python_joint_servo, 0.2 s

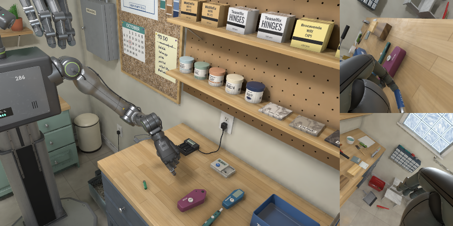R joints 127 7 30 15 -116 27, 677 54 782, 0 0 -100, 100 0 0, 114, tips 18 -13 147, 25 124 148, 5 125 149, -15 125 145, -33 123 122. L joints 11 40 113 26 -81 -5, 602 488 71, 8 33 -94, -97 25 0, 28, tips 18 -24 148, 18 -88 149, 7 -54 75, -12 -51 67, -26 -49 61. Torso joints 849. Camera 1284 -137 929, -64 57 -51, 65 76 3
right.servo_j([2.216, 0.124, 0.528, 0.255, -2.020, 0.479])
right.gripper.move(0.114)
right.move_thumb(0.018, -0.013, 0.147)
right.move_index(0.025, 0.124, 0.148)
right.move_middle(0.005, 0.125, 0.149)
right.move_ring(-0.015, 0.125, 0.145)
right.move_little(-0.033, 0.123, 0.122)
left.servo_j([0.199, 0.699, 1.965, 0.461, -1.405, -0.087])
left.gripper.move(0.028)
left.move_thumb(0.018, -0.024, 0.148)
left.move_index(0.018, -0.088, 0.149)
left.move_middle(0.007, -0.054, 0.075)
left.move_ring(-0.012, -0.051, 0.067)
left.move_little(-0.026, -0.049, 0.061)
torso.move(0.849)

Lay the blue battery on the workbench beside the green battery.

right.servo_j([2.216, 0.123, 0.529, 0.256, -2.021, 0.479])
left.servo_j([0.286, 0.551, 1.929, 0.431, -1.469, -0.191])
left.gripper.move(0.013)
left.move_thumb(0.019, -0.038, 0.146)
left.move_index(0.019, -0.075, 0.147)
left.move_middle(0.007, -0.053, 0.075)
left.move_little(-0.025, -0.049, 0.061)
